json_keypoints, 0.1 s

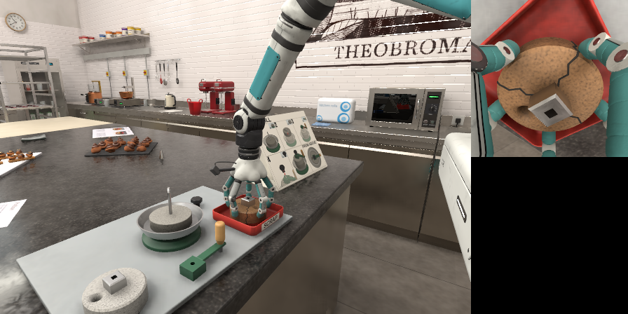R 590 -192 53, 0 0 -100, -15 -99 0, 103, tips 0 -60 147, 56 -19 148, 36 48 147, -36 47 147, -55 -18 147. Camera 229 457 411, 51 -82 -27, -85 -53 -1
{"arm": {"points": [589.8, -192.0, 173.0, 599.0, -130.8, 53.2, 580.5, -252.4, 52.8], "thumb": [0.0, -59.6, 146.9], "index": [56.4, -19.2, 148.1], "middle": [35.8, 47.9, 147.2], "ring": [-35.5, 47.3, 146.9], "little": [-54.8, -18.4, 146.8]}}

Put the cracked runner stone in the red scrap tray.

{"arm": {"points": [589.4, -191.8, 174.0, 597.6, -138.0, 54.2, 581.3, -244.9, 53.9], "thumb": [0.0, -48.4, 145.9], "index": [41.0, -16.9, 146.4], "middle": [24.9, 35.9, 145.8], "ring": [-25.2, 36.8, 145.7], "little": [-42.0, -14.2, 144.9]}}
